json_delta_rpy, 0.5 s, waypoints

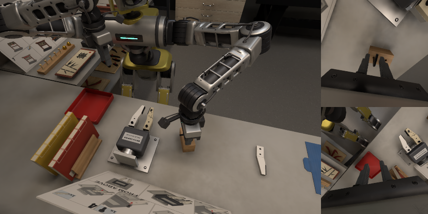R 261 -47 241, 0 0 -100, 66 75 0, 30. L 448 282 77, 0 0 -100, -96 -28 0, 28. Base. Camera 774 269 638, -62 -14 -77, -18 98 -4

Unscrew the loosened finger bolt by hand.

{"right": {"position": {"x": -0.1, "y": -0.1, "z": -0.1}}, "left": {"position": {"x": 0.5, "y": 4.2, "z": 56.2}, "rotation": {"roll": -0.1, "pitch": 0.0, "yaw": -12.9}, "grip": 0.30}, "base": {"forward": -0.3, "left": 0.0, "turn_left": 0.0}}
